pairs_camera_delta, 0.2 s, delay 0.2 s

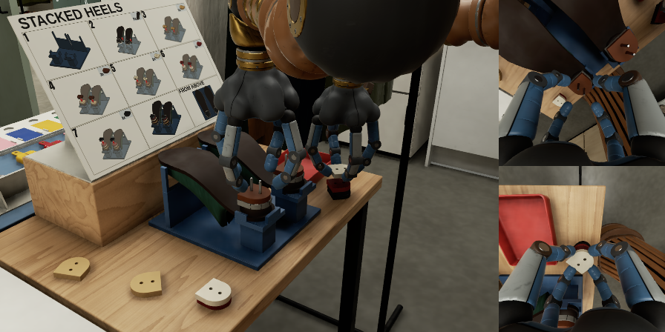R 194 2 1054, 1 90 43, 18 43 -89, 42, tips 0 -30 179, 31 0 178, 0 31 178, -30 1 178. L 12 10 839, 1 90 43, 57 -36 74, 65, tips 0 42 179, 43 0 179, 0 -42 179, -43 0 179. Camera 529, -1 -90 -44

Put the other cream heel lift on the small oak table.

R: position x=+0 y=+14 z=+6 rotation rx=+0.2 ry=+0.1 rz=+0.1 grip=-15 thumb thumb_x=+0 thumb_y=+10 thumb_z=-5 index index_x=-13 index_y=-1 index_z=-6 middle middle_x=+0 middle_y=-13 middle_z=-6 ring ring_x=+12 ring_y=+0 ring_z=-6 | L: position x=+0 y=+23 z=+12 rotation rx=+0.3 ry=+0.0 rz=+0.0 grip=-1 thumb thumb_x=+0 thumb_y=+0 thumb_z=+0 index index_x=+0 index_y=+0 index_z=+0 middle middle_x=+0 middle_y=+0 middle_z=+0 ring ring_x=+0 ring_y=+0 ring_z=+0
